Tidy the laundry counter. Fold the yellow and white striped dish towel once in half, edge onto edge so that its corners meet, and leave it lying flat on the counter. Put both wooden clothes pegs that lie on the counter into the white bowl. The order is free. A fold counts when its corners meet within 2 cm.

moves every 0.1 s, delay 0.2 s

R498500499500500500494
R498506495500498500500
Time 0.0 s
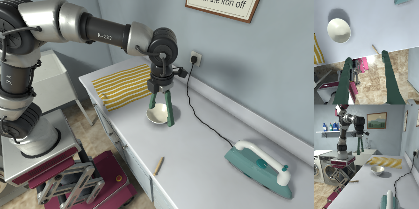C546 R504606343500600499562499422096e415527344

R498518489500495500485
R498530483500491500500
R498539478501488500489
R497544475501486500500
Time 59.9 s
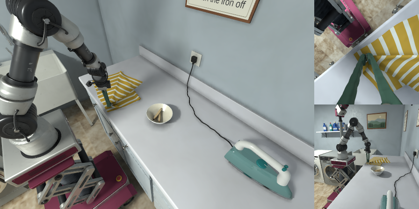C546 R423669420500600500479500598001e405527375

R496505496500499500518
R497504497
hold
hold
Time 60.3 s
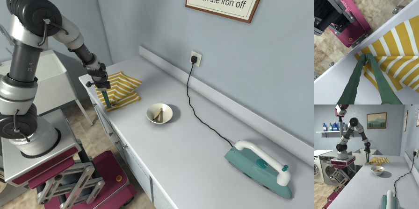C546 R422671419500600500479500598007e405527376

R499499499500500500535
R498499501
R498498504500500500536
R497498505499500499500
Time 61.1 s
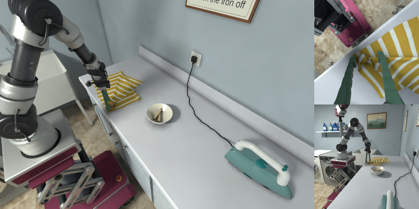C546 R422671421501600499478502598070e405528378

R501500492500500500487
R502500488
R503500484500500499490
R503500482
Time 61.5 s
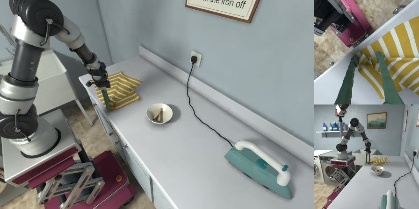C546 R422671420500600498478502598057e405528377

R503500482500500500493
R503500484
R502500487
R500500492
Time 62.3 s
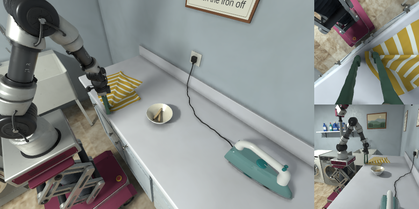C546 R424671410501600498478502598040e406526372

R499486500
R500473500
R501465503
R503464509500501500500
R506471513500506500500
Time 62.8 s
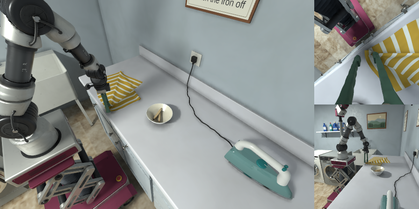C546 R425666410501600498478503598040e403523368

R507482514500511500497
R508489517501515500500
R510492520501518500500
R511495522500518500500
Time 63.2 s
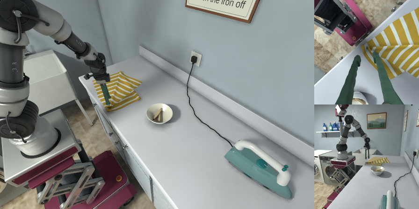C546 R427654415501600497487503599037e397520364

R512498524500518500500
R513500525501518500500
R513500526501518500497
R513500525500518499500
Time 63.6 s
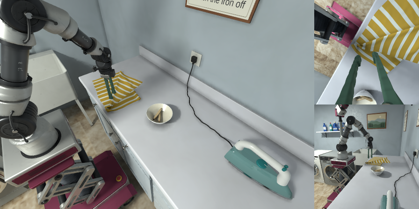C546 R433652425500600498514502599037e400523369

R512500525500518499500
R512500526501518499500
R513500525501518499500
R513500525501518500500
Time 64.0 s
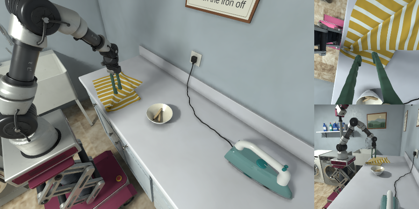C546 R439652436500600498541502591034e404528377

R513500526501517500497
R513500526501517499500
R513500525501518499500
R513500525501518499500
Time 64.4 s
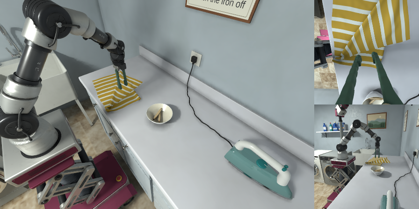C546 R446652448499600498564502577032e408533385

R513501525500518500500
R512502525500518500500
R512503525501518499497
R511504524501518499500
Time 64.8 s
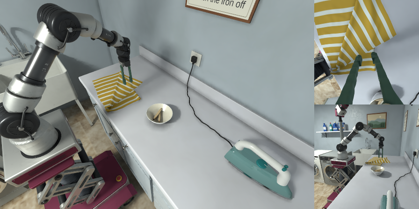C546 R452653459499600499582501557031e410541394

R512506522501517499500
R512509522501514499500
R512512523501511500500
R512516524
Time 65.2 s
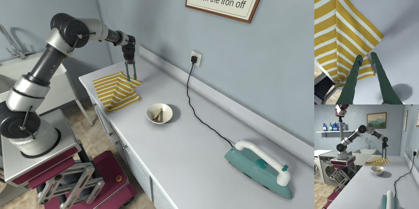C546 R458655470500600499595501532028e412550403

R512520523
R510521519500500499500
R506518514
R502509506
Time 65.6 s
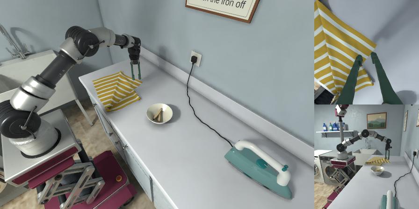C546 R464662481499600499597501523028e416564412

R500502500
hold
hold
hold
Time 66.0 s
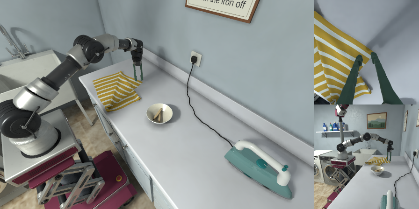C546 R467667486500600499597501523028e417573416

R498501498501501500500
R498504498
R498505498500501500500
R498505498500501500500
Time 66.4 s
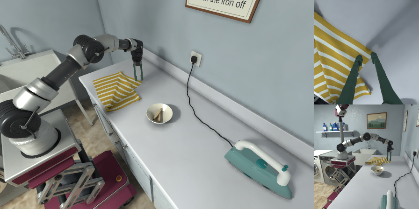C546 R467668486500600500598500522028e417573416

R498504498501501500500
R499505498501502500500
R499505498
R498505498
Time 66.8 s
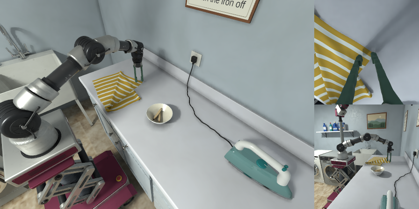C546 R467670486500600500598500520028e418574416

R498504497
R498504497
R498505498
R497499497
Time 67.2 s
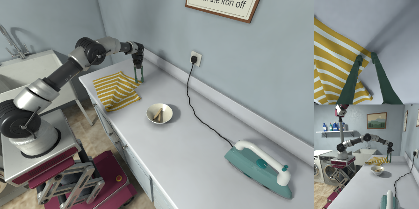C546 R467673486500600500598500520028e418576416

R497499497
hold
hold
hold
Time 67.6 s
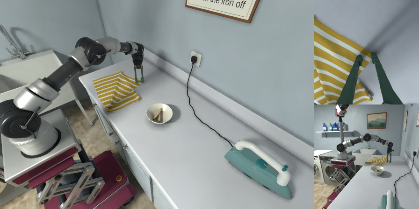C546 R467673486500600500598500520028e418576416

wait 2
R497500498
R497501498500500499492
R496501497
R493501497500500500490
R493501497500500500490
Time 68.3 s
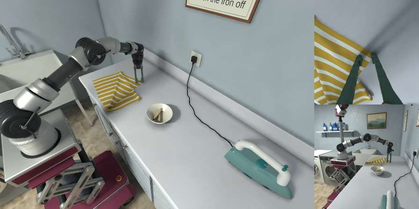C546 R467673486500600500598500519025e418576416

R493502497500500500493
R493502497500500500496
R492502497
R493502497500500500495
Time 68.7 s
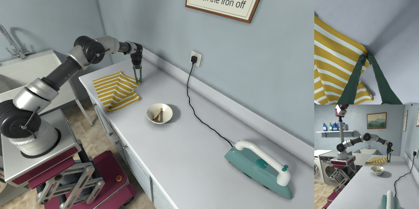C546 R466673486501600500598499519006e417574416

R493502497
hold
hold
hold
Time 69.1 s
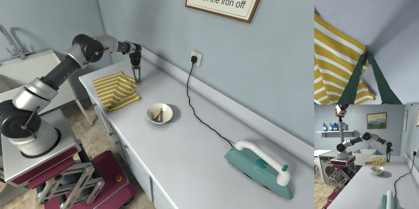C546 R464673486501600501598499519002e416572416

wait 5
R489491498500501500500
R480481499500503501500
R472469500500504500500
R468464500500505500500
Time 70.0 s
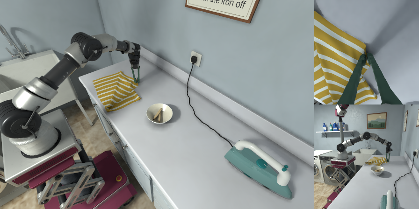C546 R461671486501600501598499518002e415570415

R465461500499506501500
R463461500499506501500
R462462500499507501500
R461464500499508501500
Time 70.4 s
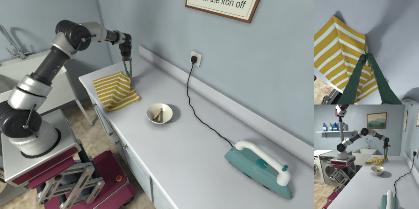C546 R448656486500600501600500510002e407557413

R457468500499509501500
R454475500499509500500
R451487500499508500500
R449499501500508500500
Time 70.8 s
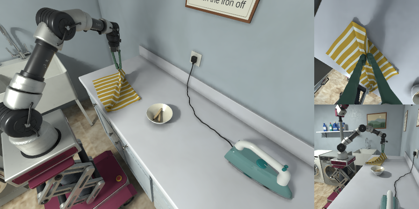C546 R430641487500600500600500497002e396545410

R450512501500508501500
R453520500500507501500
R458525500500506500500
R463527500500505500500
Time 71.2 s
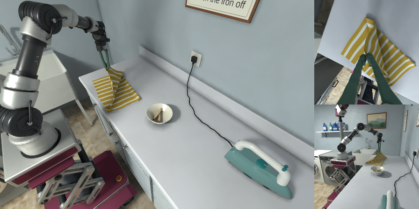C546 R409643488500600500599500485002e384540409

R469529500500503500500
R474530499500502500500
R478531499500502500500
R480530499500502500500
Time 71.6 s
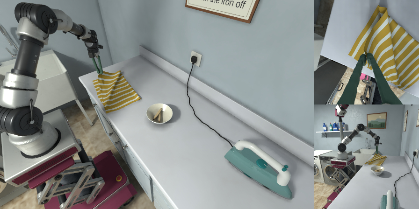C546 R394655489500600500598500479002e377541414

R482527499500502500500
R486521499501502500500
R492512499
hold
